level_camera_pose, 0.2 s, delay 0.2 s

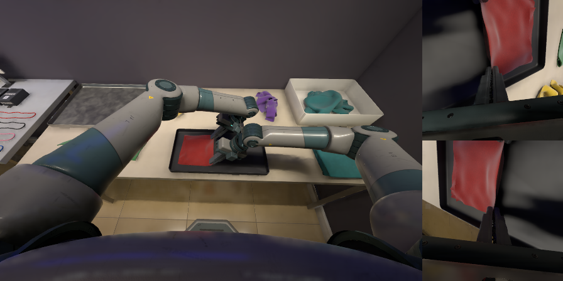R 6 654 327, -55 84 2, 84 55 -2, 3. L 12 652 469, -54 84 2, -84 -54 3, 3. Base. Camera 684, 0 83 56, 100 0 0
R502663332445584502584555498003 L503663367446584502416446503003 B500500500

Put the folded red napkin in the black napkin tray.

R506661331461592501592539497028 L507660367460592501408460503028
